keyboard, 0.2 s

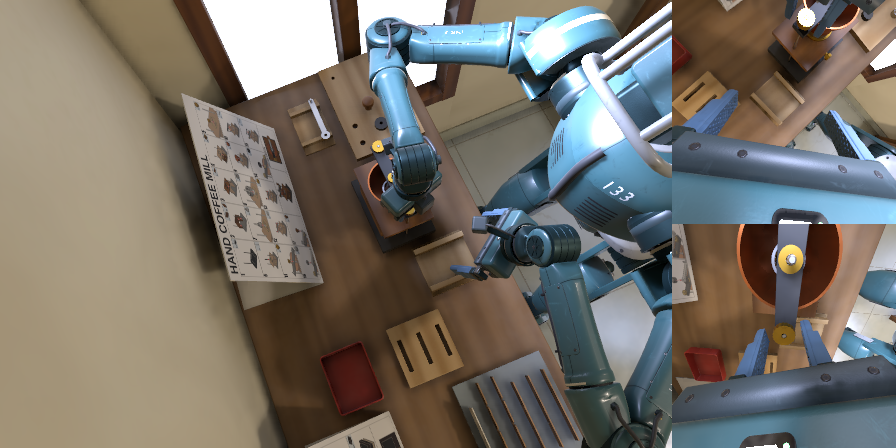R 53 1045 366, -1 100 -1, 76 1 65, 41. L 168 1003 279, -41 87 27, 55 0 84, 110. Base. Camera 1241, -8 95 31, 100 9 0

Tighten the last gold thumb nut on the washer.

R> x3
